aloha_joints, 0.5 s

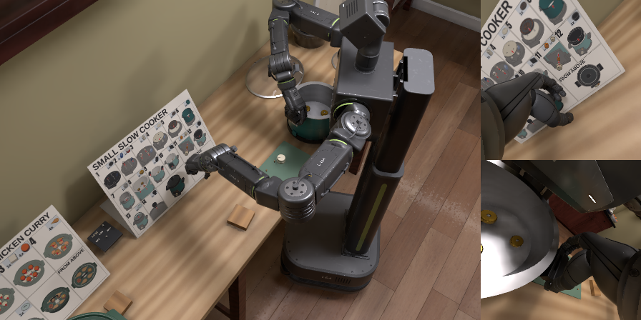R joints 89 33 -92 135 108 -57 -49, 248 9 132, 9 10 -99, -78 63 0, 55, tips 13 2 105, 20 70 105, 5 70 105, -9 36 47, -19 35 43. L joints 109 71 -120 109 82 -40 16, 520 291 104, -1 0 -100, -89 45 1, 34, tips 13 -16 104, 20 -62 106, 6 -63 105, -8 -34 55, -18 -33 50. Torso joints 732. Base. Camera 204 1169 1399, 12 -59 -80, -98 -20 0
[1.907, 1.232, -2.103, 1.910, 1.439, -0.706, 0.272, 0.42, 0.013, -0.016, 0.104, 0.020, -0.062, 0.106, 0.006, -0.063, 0.105, -0.008, -0.034, 0.055, -0.018, -0.033, 0.050, 1.548, 0.577, -1.598, 2.349, 1.888, -0.995, -0.847, 0.68, 0.013, 0.002, 0.105, 0.020, 0.070, 0.105, 0.005, 0.070, 0.105, -0.009, 0.036, 0.047, -0.019, 0.035, 0.043, 0.732, 0.000, 0.000, 0.000]

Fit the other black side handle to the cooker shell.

[1.907, 1.232, -2.103, 1.909, 1.439, -0.706, 0.272, 0.41, 0.012, -0.016, 0.104, 0.020, -0.061, 0.105, 0.006, -0.063, 0.105, -0.008, -0.034, 0.055, -0.017, -0.033, 0.049, 1.519, 0.635, -1.612, 2.430, 1.729, -0.898, -0.817, 0.49, 0.014, 0.022, 0.104, 0.019, 0.060, 0.105, 0.006, 0.062, 0.104, -0.009, 0.037, 0.047, -0.018, 0.035, 0.043, 0.732, 0.000, 0.000, 0.000]
